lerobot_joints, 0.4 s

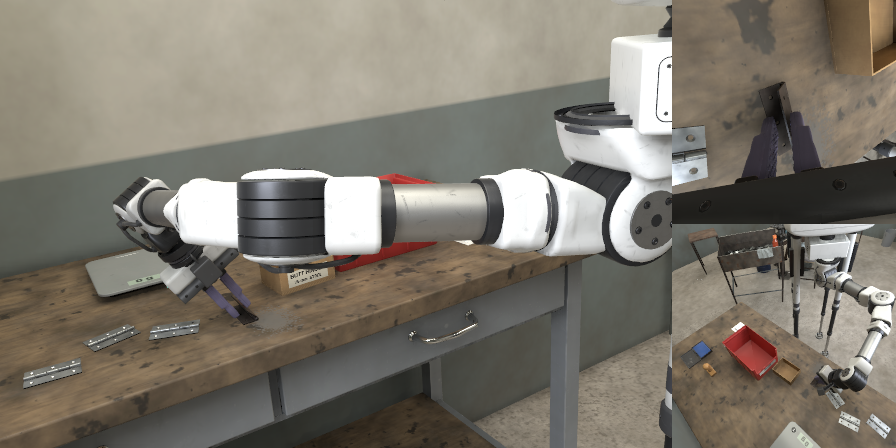R joints -33 98 101 73 48 86 9, 778 -114 19, -36 -36 -86, -61 -61 51, 14. Torso joints 630. Camera 342 683 413, 29 -91 -29, -96 -28 -9
{"j1.pos": -32.7, "j2.pos": 98.2, "j3.pos": 100.9, "j4.pos": 73.2, "j5.pos": 48.3, "j6.pos": 86.3, "j7.pos": 9.4, "grip.pos": 13, "t1.pos": 629.6}

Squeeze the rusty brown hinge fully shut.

{"j1.pos": -33.2, "j2.pos": 101.2, "j3.pos": 102.2, "j4.pos": 77.9, "j5.pos": 52.3, "j6.pos": 82.6, "j7.pos": 6.3, "grip.pos": 13, "t1.pos": 629.6}
